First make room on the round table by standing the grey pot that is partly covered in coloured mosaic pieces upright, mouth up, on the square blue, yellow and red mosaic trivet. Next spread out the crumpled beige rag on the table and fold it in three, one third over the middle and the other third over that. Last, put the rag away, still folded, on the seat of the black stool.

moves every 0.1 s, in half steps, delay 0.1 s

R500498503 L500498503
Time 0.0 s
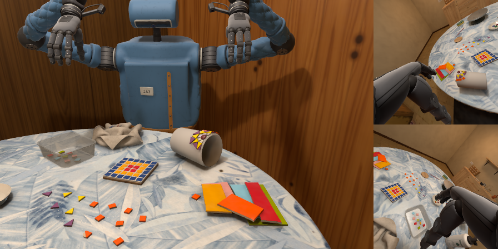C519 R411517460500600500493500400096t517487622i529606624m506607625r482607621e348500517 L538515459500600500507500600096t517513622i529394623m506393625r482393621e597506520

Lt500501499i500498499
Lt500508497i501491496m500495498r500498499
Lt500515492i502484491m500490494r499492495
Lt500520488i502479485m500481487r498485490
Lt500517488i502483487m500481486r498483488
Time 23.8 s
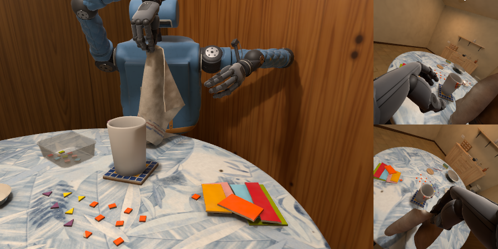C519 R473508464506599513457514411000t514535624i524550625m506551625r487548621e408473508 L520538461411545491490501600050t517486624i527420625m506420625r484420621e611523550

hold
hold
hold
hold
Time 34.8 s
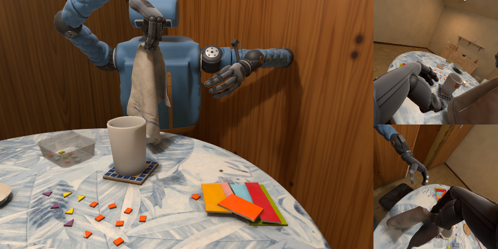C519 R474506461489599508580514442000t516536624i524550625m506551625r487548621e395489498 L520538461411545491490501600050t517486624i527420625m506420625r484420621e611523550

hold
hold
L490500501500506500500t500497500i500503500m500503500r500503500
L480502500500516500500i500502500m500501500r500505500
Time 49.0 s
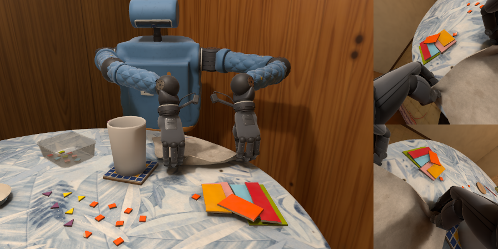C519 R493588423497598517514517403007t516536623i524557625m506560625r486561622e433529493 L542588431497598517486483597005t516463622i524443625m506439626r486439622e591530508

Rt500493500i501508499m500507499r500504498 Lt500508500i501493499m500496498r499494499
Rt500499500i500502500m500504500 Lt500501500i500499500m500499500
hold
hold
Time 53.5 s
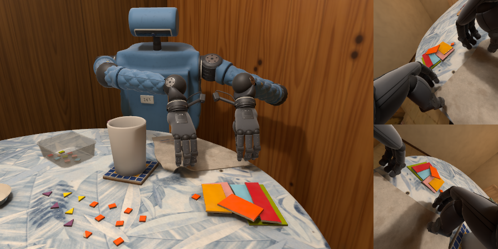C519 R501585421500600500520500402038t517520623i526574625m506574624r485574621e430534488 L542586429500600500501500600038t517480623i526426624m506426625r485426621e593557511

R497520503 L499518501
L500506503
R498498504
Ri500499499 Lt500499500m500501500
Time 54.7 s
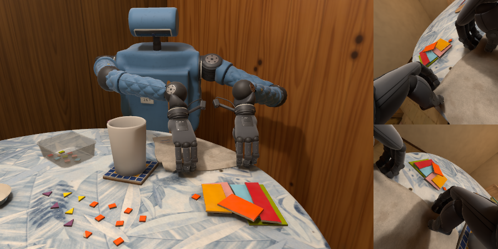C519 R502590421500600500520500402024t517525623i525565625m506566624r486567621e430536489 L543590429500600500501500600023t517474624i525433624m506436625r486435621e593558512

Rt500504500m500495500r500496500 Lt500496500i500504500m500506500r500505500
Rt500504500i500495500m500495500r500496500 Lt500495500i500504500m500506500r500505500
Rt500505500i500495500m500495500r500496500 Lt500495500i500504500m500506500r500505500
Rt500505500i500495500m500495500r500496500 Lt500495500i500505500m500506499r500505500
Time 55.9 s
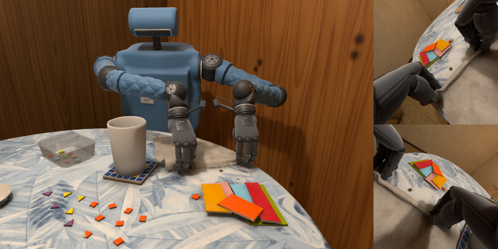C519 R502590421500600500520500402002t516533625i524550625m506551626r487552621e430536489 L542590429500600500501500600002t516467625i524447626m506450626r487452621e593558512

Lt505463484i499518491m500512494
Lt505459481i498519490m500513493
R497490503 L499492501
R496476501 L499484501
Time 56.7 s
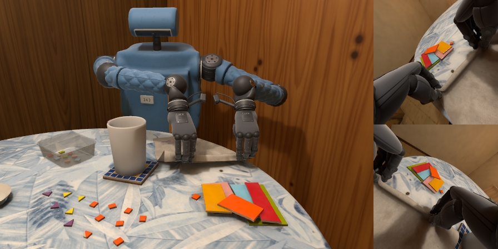C519 R502583421500600499520499402000t516535624i524551625m506551626r487548621e430532488 L542586429500600499501501600000t516464624i524447625m506449626r487452621e593557512

R497444500497496500500 L497468503496496501500
R496452501497496500500 L497474503496496501500
R496468501 L497484503
R496486501 L497492503499500499500
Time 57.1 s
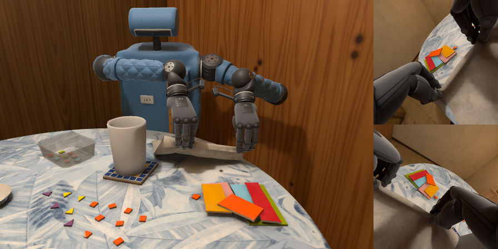C519 R502572420500600496523496403000t516535624i524551625m506551626r487548621e428526488 L542580429499600497498503600000t516464624i524447625m506449626r487452621e593556511

hold
hold
R497496503
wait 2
R499504496493498498500 L499500499497498500500
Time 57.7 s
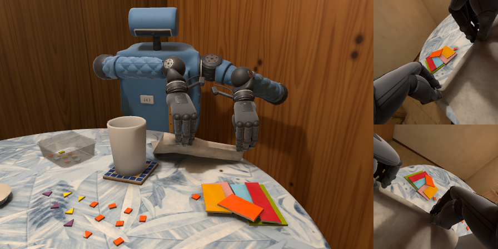C519 R502570420501600496523496403000t516535624i524551625m506551626r487548621e428526488 L542579429500600496498504600000t516464624i524447625m506449626r487452621e593556511

R500510486485496495500 L500502494494496500500
R500516480480496494500 L499504493492494500500
R502518479480494494500 L500506492490494498500
R502518479479494492500 L500506492490494498500
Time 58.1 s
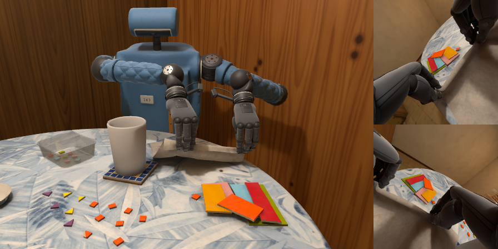C519 R502573416504599485525485404000t516535624i524551625m506552626r487548621e426527488 L542580427500600491494509599000t516464624i524447625m506449626r487452621e593556511

R500518477479494492500e490536496 L499504490490496498500
R500520480477494494500e489546497 L497506491490494498500
R500522483480494494500e492542497 L499510493492494500500
R497526494487496495500 L500514497494496500500
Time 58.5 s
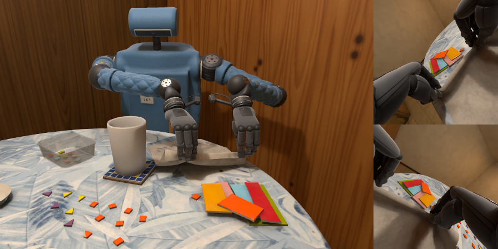C519 R503578410509595470529468410000t516536624i524552625m506552626r487548621e423534487 L542582425502599484490516598000t516464624i524447625m506449626r487452621e592558511

R496530510493496498500m500486492 L499518501497496500500
R493528518 L497520506
R491524517499498499500t505537482i498477489 L497518506499498499500t506463482m500514492
R494514511t503526489i499487494m500495495r499506501 L498510504t504475489i499512494m500505495r499494501
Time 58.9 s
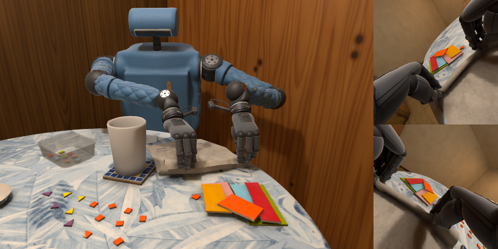C519 R502585411511593466530464412000t516536624i524552625m506552626r487548621e420539486 L542587425502598483488518598000t516464624i524447625m506449626r487452621e592561512

Rt501502498i501508501m500512500r499514501 L497502503500500500500t501498497i501491500m500488500r499485501
Rt500485500i502519500m500519499r498524501 Lt501515500i502482500m500481499r498473502
Rt500481500i502519500m500516499r498517500 Lt501519500i502482500m500484499r498482500
Rt500481500i502519499m500513499r499509499 Lt500519501i502484499m500486499r499491498
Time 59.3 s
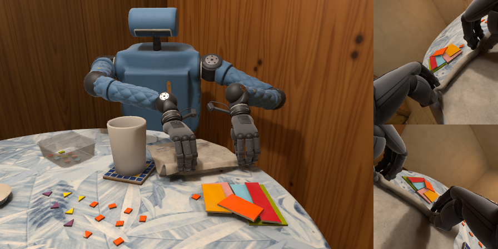C519 R502586412512593466531464412017t517531624i525563626m506565625r486566622e418540486 L542588425502598483487518598017t517469623i525436625m506435626r486433623e592561513

Rt500492500i501508499r499506499 Lt500508500i501493499m500493499r500496498
Rt500499500i500502499m500503500 Li500498500
Lt500499500
Ri500499500r500501500
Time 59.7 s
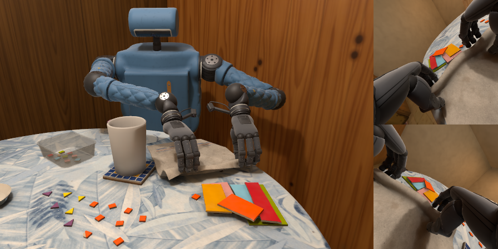C519 R502586412512593466531464412040t517519624i526575625m506574625r485574621e418540486 L542588425502598483487518598039t517481624i526425625m506426624r485426621e592561513

R498494504501500501500 L500494503
R498478504507502502500 L498478504503496500500
R496462504513502505500 L497462506507492502500
R490456501518502507500 L493456504510490502500
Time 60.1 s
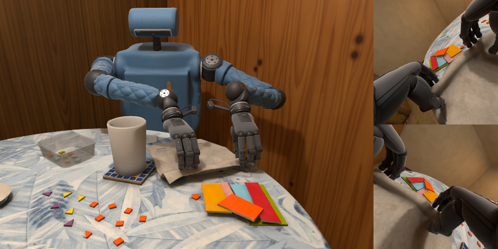C519 R502583412511595469530467410038t517519624i526574625m506574625r485574621e419539486 L542585425502599484485516598038t517481624i526426625m506426624r485426621e592561512

R483460497524504508500 L491456503513490502500
R473466492528504509500 L486460503514488503500
R463472488531504509500 L484464501514486503500
R468478489527504508500 L486472500511488503500
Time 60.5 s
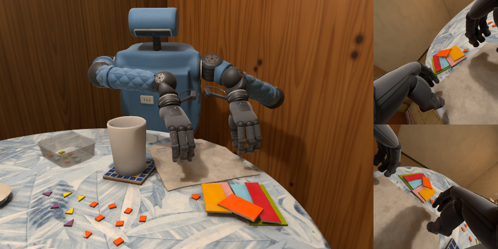C519 R498576411503599488529487405038t517519624i526574625m506574625r485574621e423532487 L540577426501600494477506597038t517480624i526426625m506426624r485426621e588558505

R477486497518502505500 L490480501508492503500
R487490501508502503500 L494488503
L497494503501500499500
L497496503
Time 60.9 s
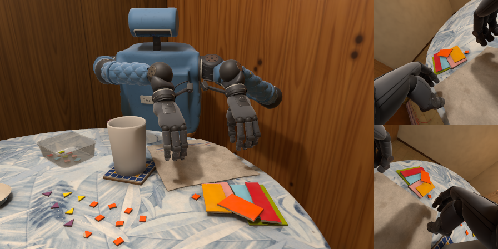C519 R494574410500600500528500404038t517519624i526574625m506574625r485574621e429530488 L538574426499600499472500596038t517480624i526426625m506426624r485426621e584557501

hold
R498500504 L499498501
R497512503500500500500e506512497 L499510501e489528494
R497530503e497524489 L497530500e479566487
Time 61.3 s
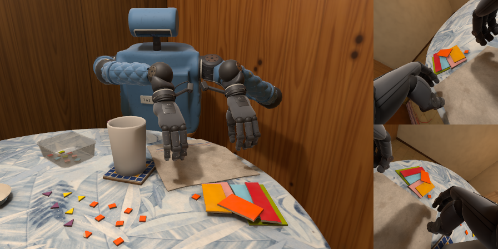C519 R494574410500600500528500404038t517519624i526574625m506574625r485574621e429530488 L538574426500600499472501596038t517480624i526426625m506426624r485426621e584557500

R496542501e489532480 L497544500503500500500e473588484
R496540501e485532478 L500540500e472586482
R497522506e485526478 L500524503499500499500e474578481
Re492512489 L498506507e475556485
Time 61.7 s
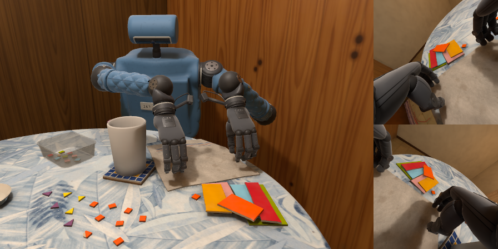C519 R493584410500600500528500404038t517519624i526574625m506574625r485574621e426535485 L538584425500600501472499596038t517480624i526426625m506426624r485426621e579573498

R497494506 Le479528492
hold
L499498501500498500500
hold
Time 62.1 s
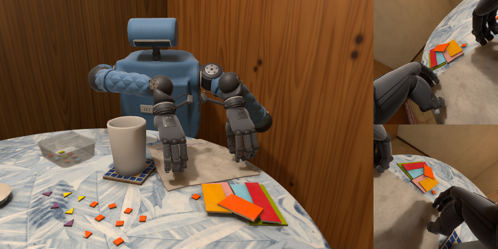C519 R494583410500600500528500404038t517519624i526574625m506574625r485574621e424535483 L538584426500600500472500596038t517480624i526426625m506426624r485426621e575580496

hold
R499498496499502499500 L502496493
R502500484499506496500 L508498479
R505502473500508492500 L512500463
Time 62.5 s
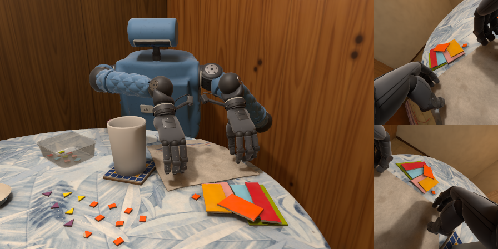C519 R494584409501600499526499404038t517519624i526574625m506574625r485574621e425536483 L539584424500600500471500596038t517480624i526426625m506426624r485426621e575580496

R506504463499512490500 L514502454
R502510470499510493500 L512508461
R500516486497506494500 L509516475
R496520496497504497500 L503518489
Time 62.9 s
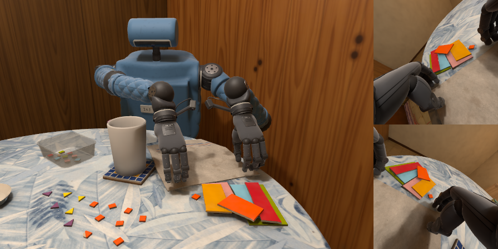C519 R495586401507600499520498402038t517519624i526574625m506574625r485574621e436540487 L542586415500600500471499596038t517480624i526426625m506426624r485426621e573579493

R496522501 L499520499499502499500
R497516506 L500514503
hold
hold
